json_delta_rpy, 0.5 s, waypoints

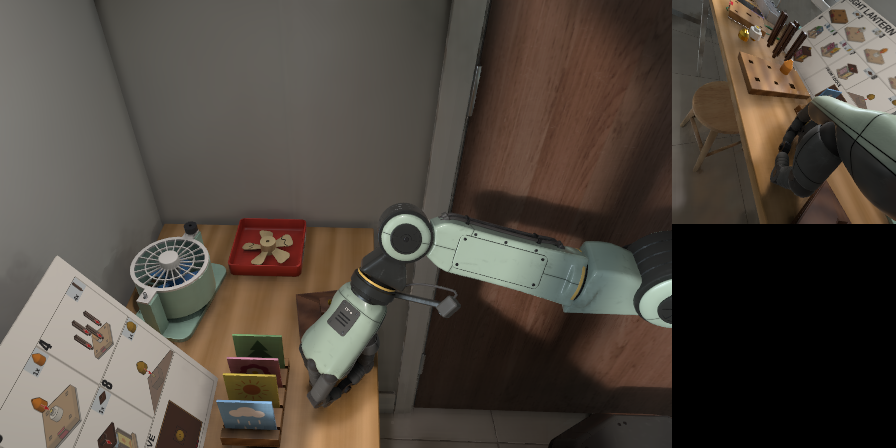R 743 8 757, 2 -2 -100, 72 69 0, 7, tips 23 36 129, 24 73 131, 8 53 81, -13 50 71. Base. Camera 735 410 1426, 3 -76 -65, -100 -4 0

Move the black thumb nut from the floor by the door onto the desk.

{"arm": {"position": {"x": 2.0, "y": -0.8, "z": 3.8}, "rotation": {"roll": -9.9, "pitch": -9.1, "yaw": 0.8}, "grip": 0.04, "thumb": {"thumb_x": 0.2, "thumb_y": 0.6, "thumb_z": -1.4}, "index": {"index_x": 0.5, "index_y": -2.5, "index_z": -1.3}, "middle": {"middle_x": -0.1, "middle_y": -0.1, "middle_z": 0.7}, "ring": {"ring_x": 0.0, "ring_y": -0.5, "ring_z": 0.5}}, "base": {"forward": -0.1, "left": 0.0, "turn_left": 0.0}}
